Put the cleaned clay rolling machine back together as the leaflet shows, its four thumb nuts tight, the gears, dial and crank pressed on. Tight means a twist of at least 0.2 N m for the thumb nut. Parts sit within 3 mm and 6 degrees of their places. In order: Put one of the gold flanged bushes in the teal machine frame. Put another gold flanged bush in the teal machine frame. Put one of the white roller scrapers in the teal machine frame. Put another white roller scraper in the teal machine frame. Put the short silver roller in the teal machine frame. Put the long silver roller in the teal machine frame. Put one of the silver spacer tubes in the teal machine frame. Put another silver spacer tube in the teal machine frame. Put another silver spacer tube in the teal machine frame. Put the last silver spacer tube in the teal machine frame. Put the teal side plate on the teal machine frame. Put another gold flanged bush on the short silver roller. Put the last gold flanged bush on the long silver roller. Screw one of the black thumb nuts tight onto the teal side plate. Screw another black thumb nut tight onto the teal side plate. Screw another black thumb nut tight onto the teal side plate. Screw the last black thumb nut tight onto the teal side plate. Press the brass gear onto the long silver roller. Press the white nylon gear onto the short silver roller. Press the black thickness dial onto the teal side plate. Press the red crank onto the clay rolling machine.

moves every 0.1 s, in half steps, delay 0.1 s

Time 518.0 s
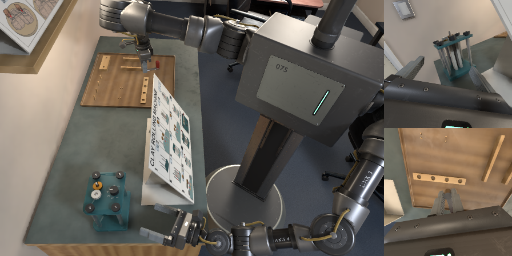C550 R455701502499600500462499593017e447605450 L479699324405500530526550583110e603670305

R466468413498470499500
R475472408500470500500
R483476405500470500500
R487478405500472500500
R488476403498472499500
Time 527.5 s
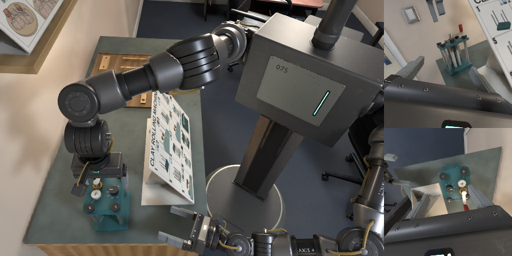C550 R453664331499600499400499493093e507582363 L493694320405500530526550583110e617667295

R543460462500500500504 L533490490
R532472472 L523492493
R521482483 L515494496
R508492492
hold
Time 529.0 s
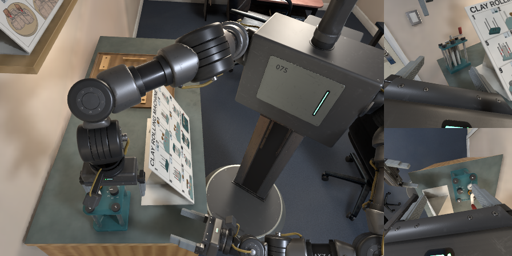C550 R463654322500600500400500493110e511577363 L500692317405500530526550583110e624665291

hold
hold
hold
hold
hold
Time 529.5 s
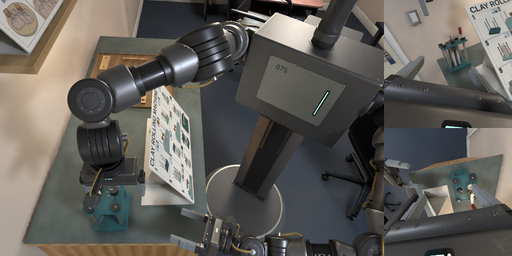C550 R463654322500600500400500493110e511577363 L500692317405500530526550583110e624665291

done
